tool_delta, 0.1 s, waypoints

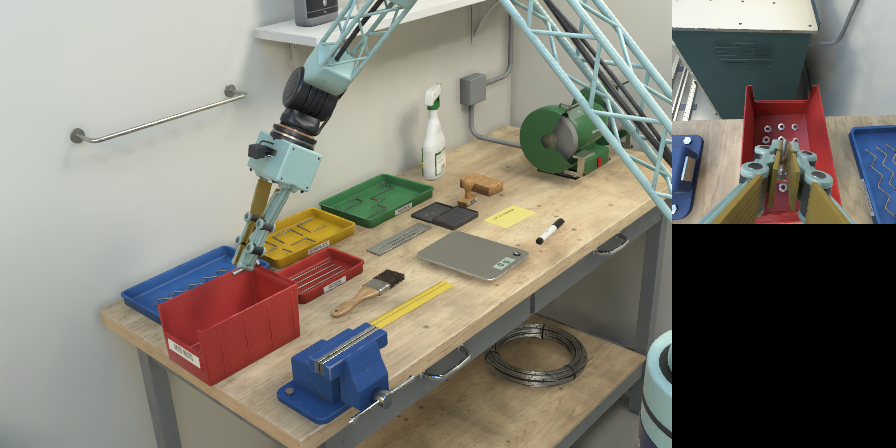R -224 681 1361, -44 85 -30, -56 0 83, 8. Base. Camera 873, -3 42 91, 100 7 0

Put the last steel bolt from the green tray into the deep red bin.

R525500528500500500492 B500500500
